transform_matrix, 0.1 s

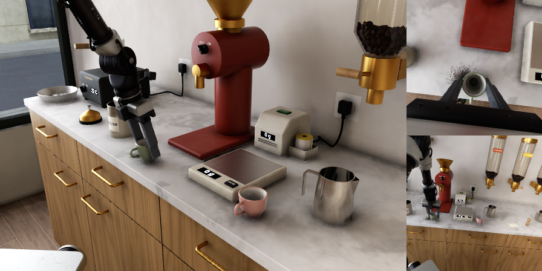R 412 371 35, 18 17 -97, 70 -72 0, 61. Camera 648 -612 479, -7 92 -37, 100 7 -1
matrix: 0.692 0.698 0.184 0.412 0.676 -0.716 0.174 0.371 0.253 0.004 -0.967 0.035; gripper: 0.061

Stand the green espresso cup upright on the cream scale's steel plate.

matrix: 0.692 0.698 0.184 0.415 0.676 -0.716 0.175 0.371 0.254 0.003 -0.967 0.068; gripper: 0.056
